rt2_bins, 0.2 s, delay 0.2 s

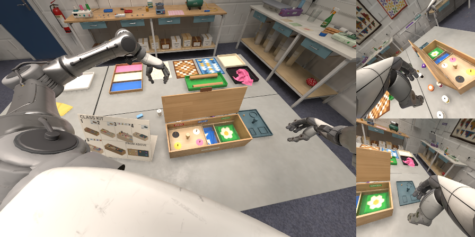R 545 -371 316, 4 25 -97, 98 -17 0, 49, tips 13 18 134, 25 83 135, 7 84 135, -11 84 131. L 605 317 382, 0 -1 -100, -48 88 -1, 51, tips 13 -17 134, 25 -84 135, 6 -84 135, -11 -85 131. Base. Head 20 54. Camera 123 25 801, 54 20 -82, 34 -94 0

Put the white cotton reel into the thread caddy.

0 128 128 128 128 128 128 135 128 128 128 128 128 128 128 128 128 128 128 128 137 144 98 128 128 128 128 128 128 128 128 128 128 128 128 128 128 128 128 128 128 128 128 128
